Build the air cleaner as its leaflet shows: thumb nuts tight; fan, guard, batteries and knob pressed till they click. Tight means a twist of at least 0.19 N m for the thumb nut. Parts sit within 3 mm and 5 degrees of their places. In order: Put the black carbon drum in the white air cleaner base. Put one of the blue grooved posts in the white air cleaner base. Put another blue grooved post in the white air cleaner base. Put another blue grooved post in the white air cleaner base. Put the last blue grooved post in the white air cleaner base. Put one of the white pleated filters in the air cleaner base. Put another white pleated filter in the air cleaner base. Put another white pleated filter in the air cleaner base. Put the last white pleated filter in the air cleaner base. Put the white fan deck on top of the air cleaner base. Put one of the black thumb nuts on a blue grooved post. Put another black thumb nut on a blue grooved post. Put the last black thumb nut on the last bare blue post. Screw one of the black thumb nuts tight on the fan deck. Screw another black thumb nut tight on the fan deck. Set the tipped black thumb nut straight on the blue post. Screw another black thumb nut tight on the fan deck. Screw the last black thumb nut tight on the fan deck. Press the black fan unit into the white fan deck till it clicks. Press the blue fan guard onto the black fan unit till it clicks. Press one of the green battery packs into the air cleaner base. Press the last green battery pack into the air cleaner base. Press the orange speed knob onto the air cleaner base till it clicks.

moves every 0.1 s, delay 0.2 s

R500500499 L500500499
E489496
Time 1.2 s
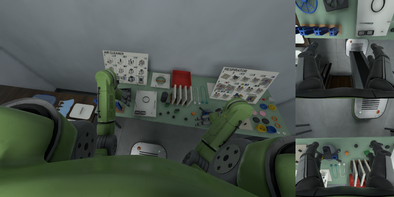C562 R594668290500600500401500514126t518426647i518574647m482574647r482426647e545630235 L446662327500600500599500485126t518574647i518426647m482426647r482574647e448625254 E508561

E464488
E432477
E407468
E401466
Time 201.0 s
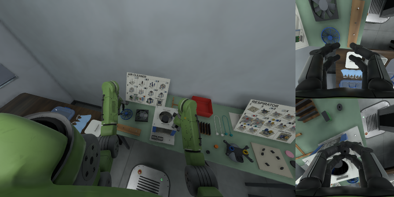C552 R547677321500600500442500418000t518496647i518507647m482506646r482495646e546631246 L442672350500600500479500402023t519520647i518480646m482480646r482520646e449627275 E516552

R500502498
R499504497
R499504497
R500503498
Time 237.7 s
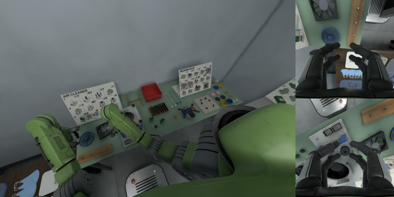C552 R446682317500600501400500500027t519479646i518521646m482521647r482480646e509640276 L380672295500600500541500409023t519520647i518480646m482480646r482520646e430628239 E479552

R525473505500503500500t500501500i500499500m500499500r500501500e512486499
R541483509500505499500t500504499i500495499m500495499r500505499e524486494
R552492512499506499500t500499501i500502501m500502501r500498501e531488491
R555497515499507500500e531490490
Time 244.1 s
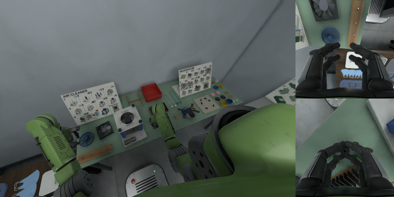C552 R514712340500600500403500526000t519496647i518507647m482506646r482495646e535645266 L380672295500600500541500409023t519520647i518480646m482480646r482520646e430628239 E479552

R499450504
R497445505
R494445506
R483450506500502500500
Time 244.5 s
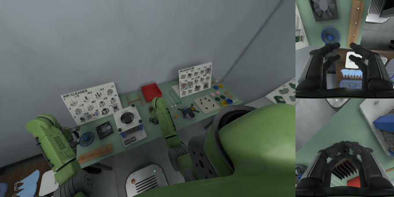C552 R513692342500600500403500526000t519496647i518507647m482506646r482495646e534641268 L380672295500600500541500409023t519520647i518480646m482480646r482520646e430628239 E479552

R470457506500504500500
R457470506499506500500
R450483506499507500500
R447491506500507500500
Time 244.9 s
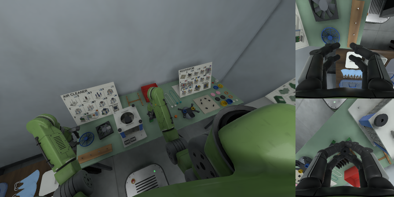C552 R502675345500600500405500531000t519496647i518507647m482506646r482495646e529635276 L380672295500600500541500409023t519520647i518480646m482480646r482520646e430628239 E479552

R446494505500507500500
R446494505500507501500
R445494504500508501500
R446494504501508501500
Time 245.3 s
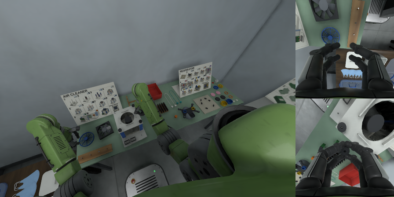C552 R480672347501600500408501540000t519496647i518507647m482506646r482495646e519632285 L380672295500600500541500409023t519520647i518480646m482480646r482520646e430628239 E479552

R446494505501507501500
R446495506501507501500
R445495505501508501500
R445494505501508501500
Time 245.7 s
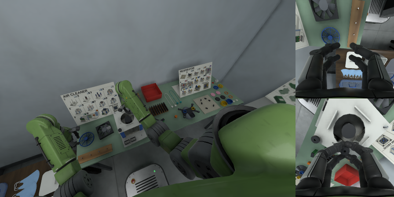C552 R457670350501600500413501550000t519496647i518507647m482506646r482495646e505628294 L380672295500600500541500409023t519520647i518480646m482480646r482520646e430628239 E479552

R447496505501507502500
R454504504501506502500
R463514503501505502500
R479519502501503502500
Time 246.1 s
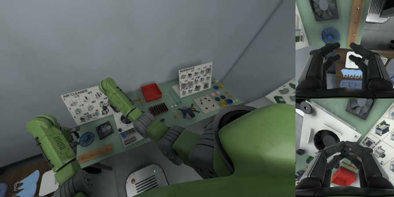C552 R435670352502600500419501559000t519496647i518507647m482506646r482495646e491618300 L381672295500600500541500409023t519520647i518480646m482480646r482520646e431628238 E479552

R492519501
R500514500
R502506500
R502502500500501501500
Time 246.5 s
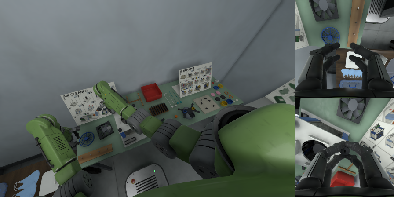C552 R429677353501600500421501561000t519496647i518507647m482506646r482495646e487616301 L381672295500600500541500409023t519520647i518480646m482480646r482520646e431628238 E479552

hold
hold
hold
hold
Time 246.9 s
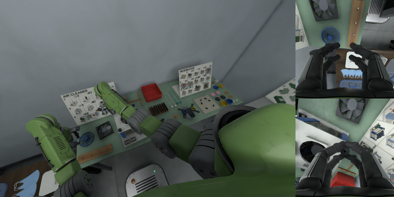C552 R429678353500600500421500561000t519496647i518507647m482506646r482495646e487616301 L381672295500600500541500409023t519520647i518480646m482480646r482520646e431628238 E479552

hold
hold
R502499499
R503499499
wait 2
